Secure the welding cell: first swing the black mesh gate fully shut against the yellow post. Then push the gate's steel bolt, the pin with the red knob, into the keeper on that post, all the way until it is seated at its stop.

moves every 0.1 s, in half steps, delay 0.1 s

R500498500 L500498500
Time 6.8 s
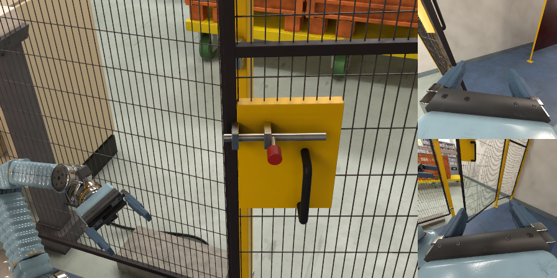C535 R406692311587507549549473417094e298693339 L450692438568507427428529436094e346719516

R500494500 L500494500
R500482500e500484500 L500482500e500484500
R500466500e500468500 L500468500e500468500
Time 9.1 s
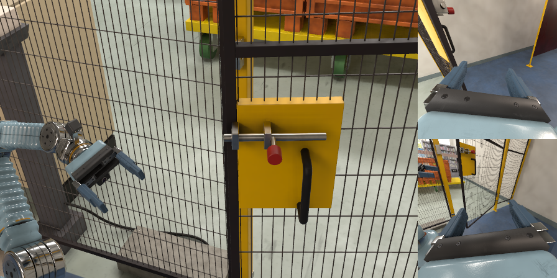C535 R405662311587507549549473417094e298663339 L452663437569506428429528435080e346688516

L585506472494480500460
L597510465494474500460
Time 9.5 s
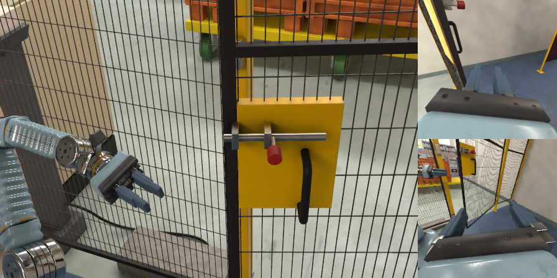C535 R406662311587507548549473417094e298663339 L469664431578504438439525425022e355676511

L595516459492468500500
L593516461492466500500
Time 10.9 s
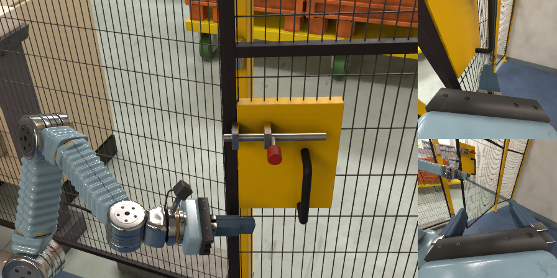C535 R406662311587507549549473417094e298663339 L514671420597520517513520403000e406651473

L508490508507470528500
L504488512507470528500
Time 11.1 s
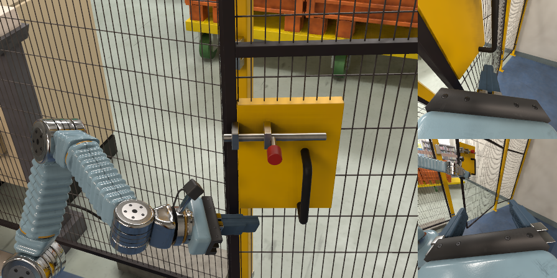C535 R406662311587507549549473417094e298663339 L515670420592529527521524405000e413653470

L502490514507468526500
L501490518505470524500
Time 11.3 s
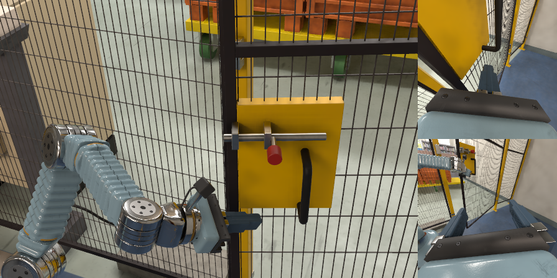C535 R406662311587507549549473417094e298663339 L516669421585537537527529408000e419655467

L501492518505472520500
L498494516504478514500
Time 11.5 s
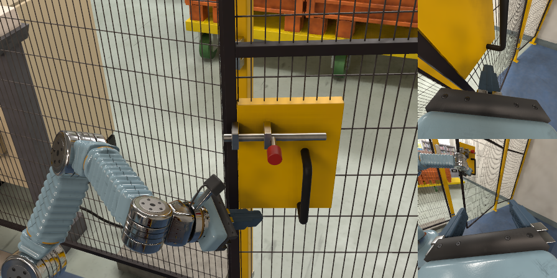C535 R406662311587507549549473417094e298663339 L516669423578543546534532412000e425657462

L498496512502484508500
L498496508500492504500
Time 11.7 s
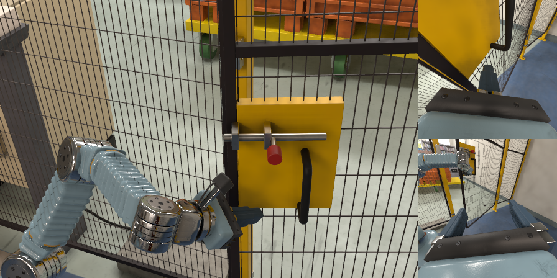C535 R406662311587507549549473417094e298663339 L516669424573546552538536415000e428658459

hold
hold
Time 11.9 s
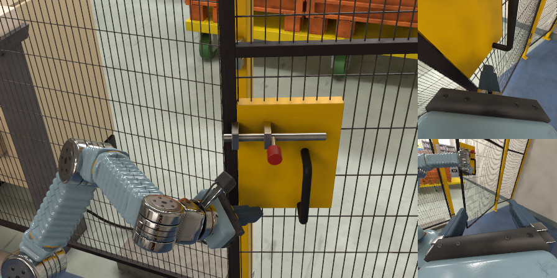C535 R406662311587507549549473417094e298663339 L516668425571547553540536416000e429659457

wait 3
L498494504
hold
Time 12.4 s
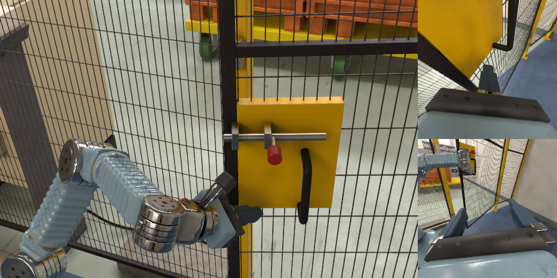C535 R406662311587507549549473417094e298663339 L516668425571547553540536416000e430659457

hold
hold
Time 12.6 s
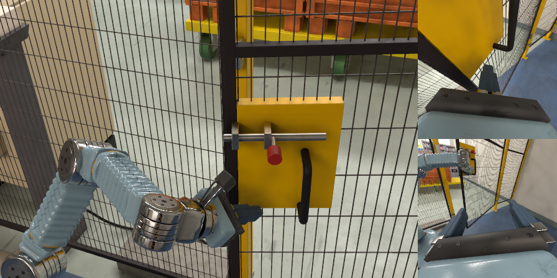C535 R406662311587507549549473417094e298663339 L516668425571547553540536416000e429659457

L501498518
L501498538500500498500
L502496554498500498500
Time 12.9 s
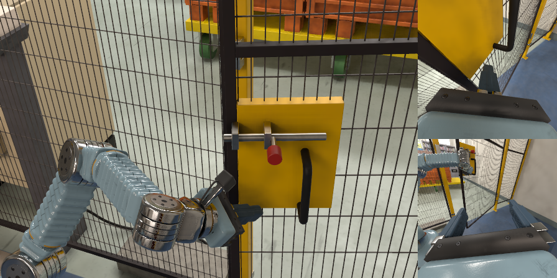C535 R406662311587507549549473417094e298663339 L516668426571547553540536416000e429659458

L502496560496500498500
L504498572496500498500
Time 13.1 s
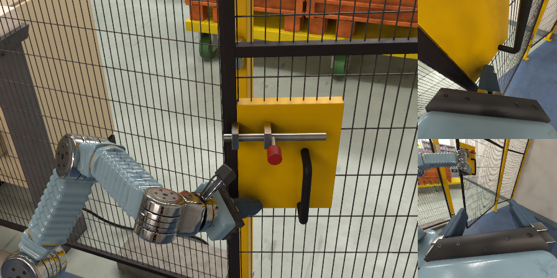C535 R406662311587507549549473417094e298663339 L516668430571546553540535416000e427658461

L509500596496498496500
L511500610496498496500
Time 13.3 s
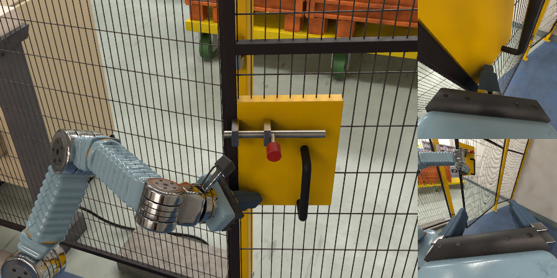C535 R406662310587507549549473417094e298663339 L516668436572546552540534415000e423656465

L513498616494498496500
L515496616494498496500
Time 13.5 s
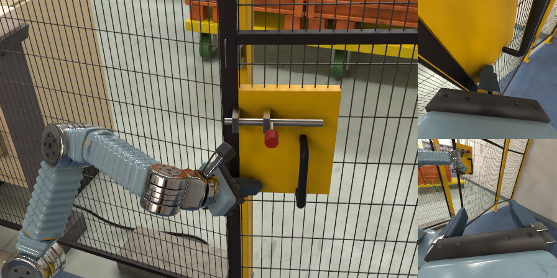C535 R406662311587507549549473417094e298663339 L518668446572546551541532414000e418655470

L517496616494498496500
L519496615494498496500
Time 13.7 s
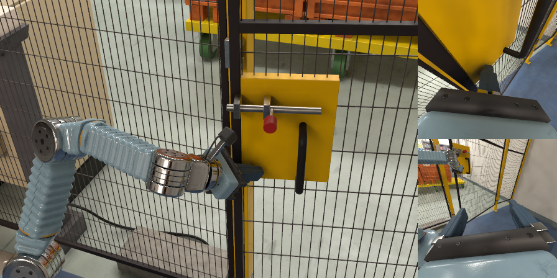C535 R406662311587507549549473417094e298663339 L519668457573546550541529414000e412653473

L521496613494498496500
L523496607496498496500
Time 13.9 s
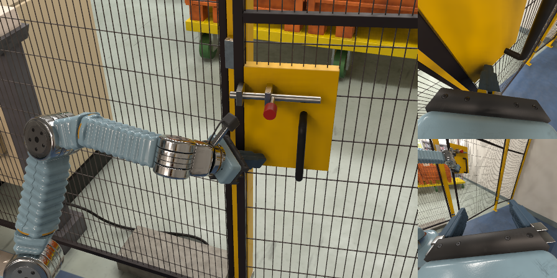C535 R406662311587507549549473417094e298663339 L522668468573547550542527413000e408653475

L523496597496498496500
L523496587496500496500
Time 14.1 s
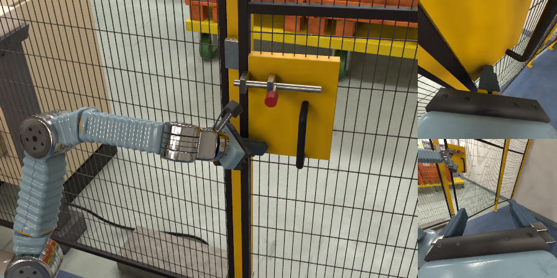C535 R406662311587507549549473417094e298663339 L524668479573547549542525413000e406652477

L524496579496500496500
L522496571496500496500
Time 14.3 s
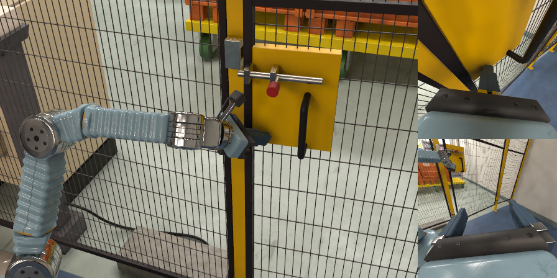C535 R406662311587507549549473417094e298663339 L526668487574547549543523413000e406653477

L522498565
L518496556498500496500
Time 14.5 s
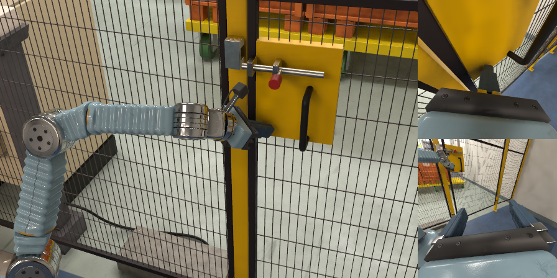C535 R406662311587507549549473417094e298663339 L529668494574547548543522412000e407653478

L515496550
L513496540498500498500
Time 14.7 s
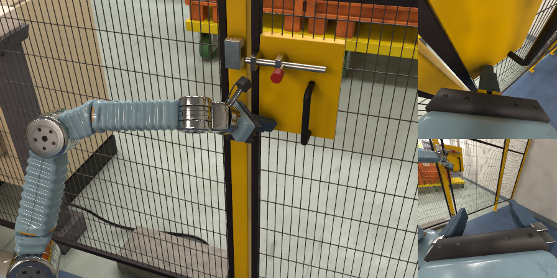C535 R406662311587507549549473417094e298663339 L531668500575547548543520412000e409654479

L513498534498500498500
L509496526498500498500
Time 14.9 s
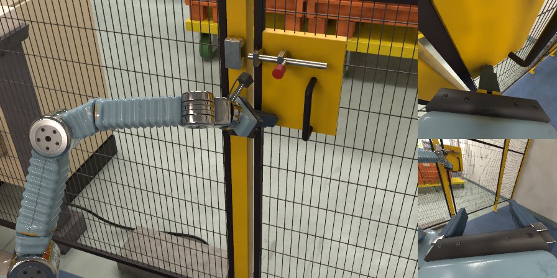C535 R406662311587507549549473417094e298663339 L532668504575546547543520412000e410654480

L505496520
hold
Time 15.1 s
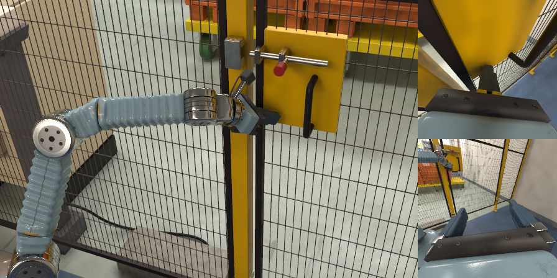C535 R406662311587507549549473417094e298663339 L534668506575546547543519412000e411655480

L504496516
hold
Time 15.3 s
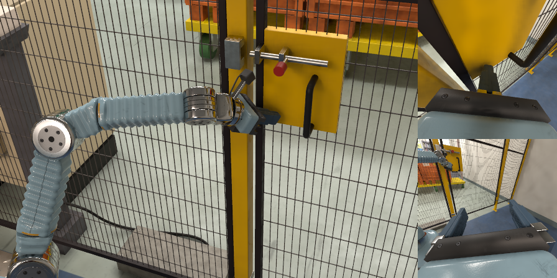C535 R406662310587507549549473417094e298663339 L534668506575547546543518411000e411655480

hold
L502482500502500496500
L503466480504502494500
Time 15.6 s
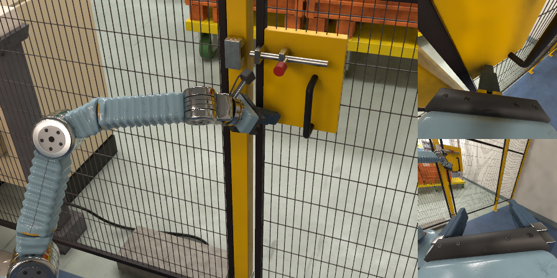C535 R406662310587507549549473417094e298663339 L534668506575547546543518411000e411655480

L507440450506504488500
L508432424506508488500
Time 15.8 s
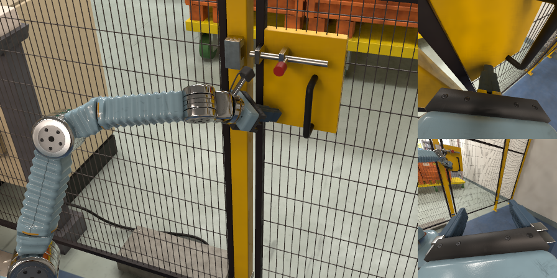C535 R406662311587507549549473417094e298663339 L534665504577545546542518411000e411655480

L513420412508510486500
L523414409508510486500
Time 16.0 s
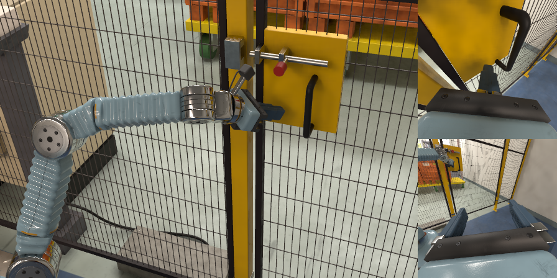C535 R406662311587507549549473417094e298663339 L535658496580540545541518410000e411654479

L534410415508510484500
L538406429508512484500
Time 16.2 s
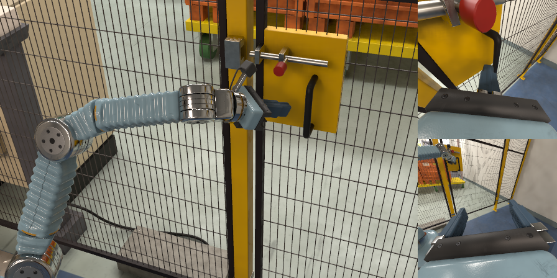C535 R406662311587507549549473417094e298663339 L538649487583535543538519410000e414655477

L531404459510512484500
L522410491508510484500
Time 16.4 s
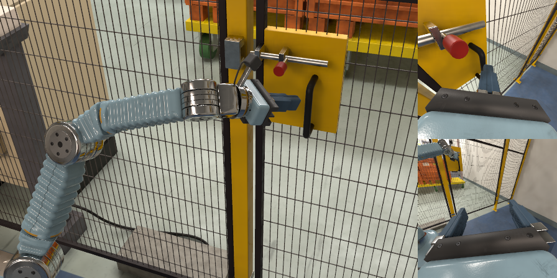C535 R406662311587507549549473417094e298663339 L542641480587530540536519409000e419657475

L510428516506508488500
L503452524504506492500
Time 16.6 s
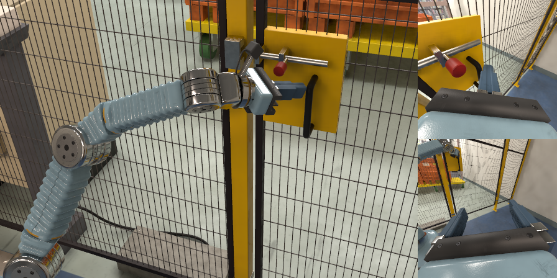C535 R406662311587507549549473417094e298663339 L544632480589525538534520408000e423658473

L497474520
hold
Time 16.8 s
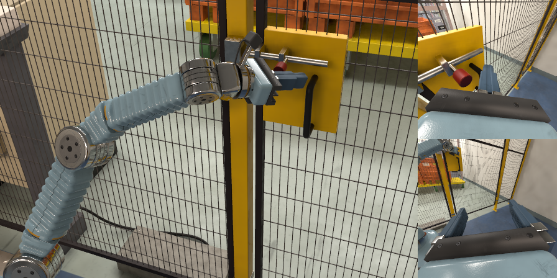C535 R406662311587507549549473417094e298663339 L544629483590523537533520408000e425659473

L498494502502500498500
hold
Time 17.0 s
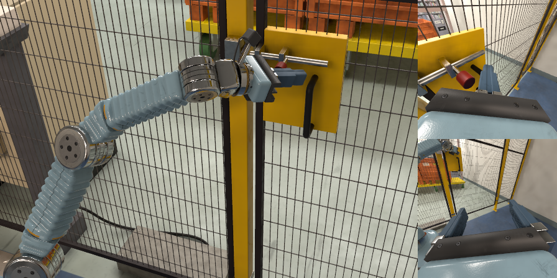C535 R406662311587507549549473417094e298663339 L544628483590522537532520408000e425659473

hold
L482498509
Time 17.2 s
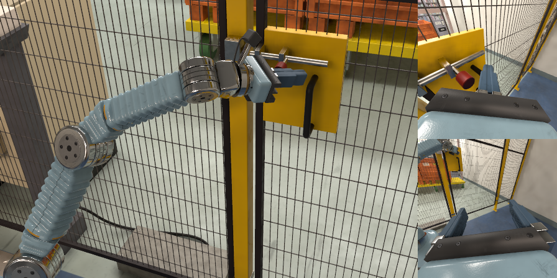C535 R406662311587507549549473417094e298663339 L544628483590522537533521408000e425659473

L464500515
L451498521
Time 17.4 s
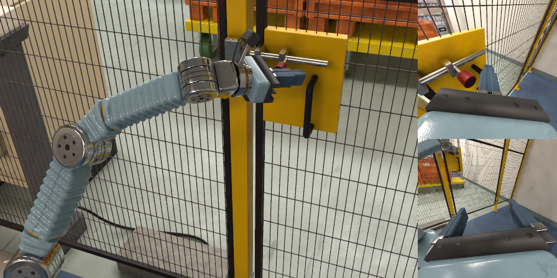C535 R406662311587507549549473417094e298663339 L542628484590521537533521408000e424658473

L449498521
L447498524
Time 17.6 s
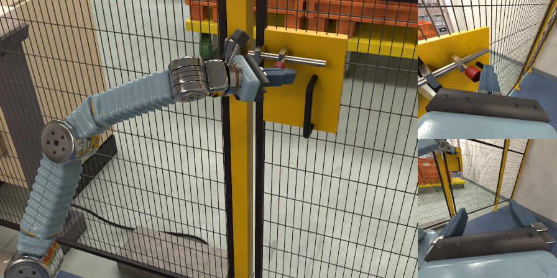C535 R406662311587507549549473417094e298663339 L538628486591521537533521408000e417656476

L445496526
L451496521
